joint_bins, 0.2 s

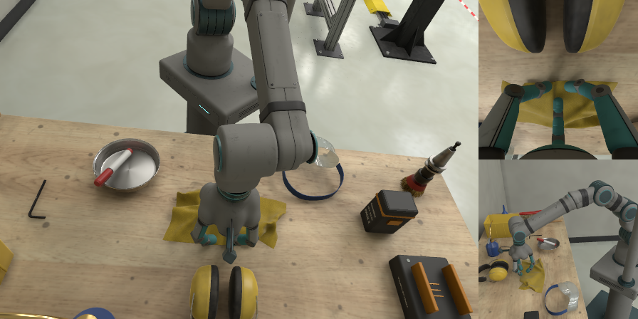R joints -57 26 18 71 0 65 132, 417 495 24, -1 0 -100, 26 -97 0, 30, tips 0 -25 179, 21 12 178, -21 12 179. Camera 666 662 654, -52 -36 -78, -70 70 15

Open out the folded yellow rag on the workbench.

128 129 129 128 127 127 129 41 128 128 128 128 128 128 128 128 128
